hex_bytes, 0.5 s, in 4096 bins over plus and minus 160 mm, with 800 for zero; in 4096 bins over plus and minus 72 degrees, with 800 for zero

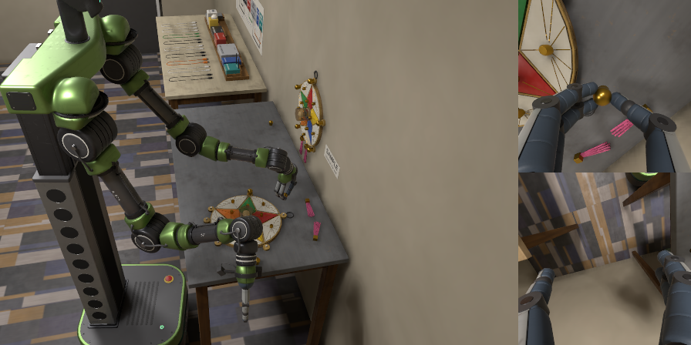R 0 1137 767, 0 100 0, -4 0 100, 126, tips 0 -75 146, 12 74 147, -12 74 147. L 161 1244 1345, 1 100 0, 73 -1 68, 14, tips 0 15 145, 12 -17 147, -12 -15 147. Base. Camera 2110, 2 64 77, 100 -4 0

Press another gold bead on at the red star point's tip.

8007FB80280080080000080080080080080080080080080065260B88D7FA7F8824FF7800800800800800800800800800800800800
